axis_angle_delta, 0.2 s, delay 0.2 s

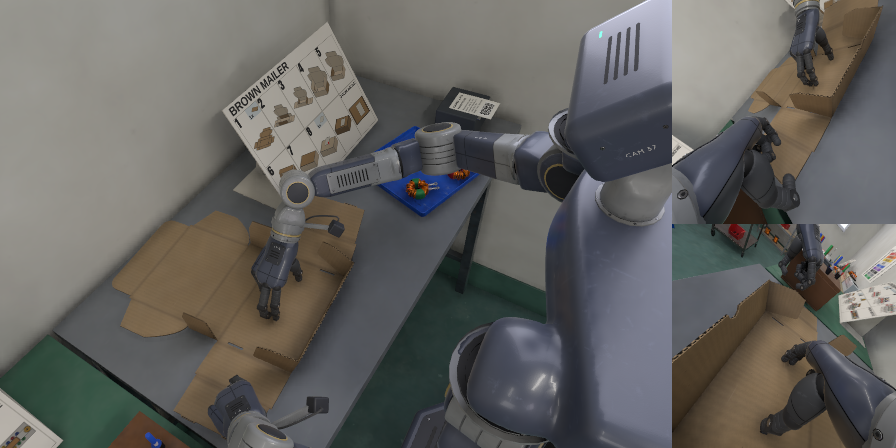R 528 27 15, 1 2 -100, 0 100 2, 90, tips 16 -7 124, 24 96 126, 6 100 124, -10 41 64, -21 39 58. L 434 278 48, 11 -6 -99, -86 49 -12, 29, tips 16 -16 107, 16 -77 108, 6 -44 75, -10 -40 66, -21 -39 59. Base. Camera 105 477 922, 35 -56 -75, -88 -47 -6

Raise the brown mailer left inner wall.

right position: -0.2 -0.3 -1.8; rotation: -0.95 0.26 0.15 1.3; gripper: 7.5; thumb: -0.1 0.4 0.1; index: 0.0 0.0 0.0; middle: 0.0 -0.2 0.1; ring: 0.0 0.0 0.1; little: 0.0 0.0 0.0
left position: 0.5 0.0 -1.9; rotation: -0.12 0.99 -0.05 0.2; gripper: 2.9; thumb: -0.1 0.0 0.0; index: 0.0 0.1 0.0; middle: 0.0 0.0 0.0; little: 0.0 0.0 -0.1
base: 0.0 0.0 0.0
